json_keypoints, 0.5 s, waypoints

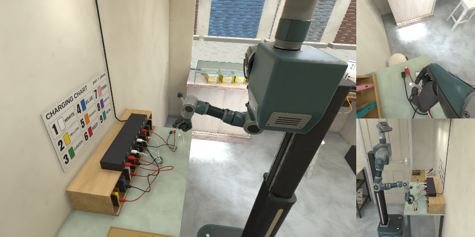R 388 -331 69, 64 12 -76, -54 -63 -55, 2, tips 18 34 106, 18 57 108, 7 45 63, -11 43 56, -22 42 51. Base. Camera 286 590 731, 8 -84 -54, -99 -12 3
{"arm": {"points": [310.9, -344.8, 159.5, 394.0, -323.8, 74.8, 382.0, -338.0, 62.4], "thumb": [18.4, 34.0, 106.1], "index": [18.4, 57.3, 107.6], "middle": [6.7, 45.3, 62.8], "ring": [-10.5, 43.2, 56.2], "little": [-22.0, 41.8, 51.1]}, "base": [0.0, 0.0, 0.000]}

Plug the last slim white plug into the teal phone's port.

{"arm": {"points": [366.9, -403.2, 124.3, 439.7, -319.0, 78.3, 435.0, -327.1, 60.6], "thumb": [18.6, 40.4, 103.1], "index": [19.4, 51.0, 104.3], "middle": [6.7, 45.3, 63.0], "ring": [-10.3, 43.0, 56.5], "little": [-21.6, 41.3, 51.6]}, "base": [0.2, 0.0, 0.000]}
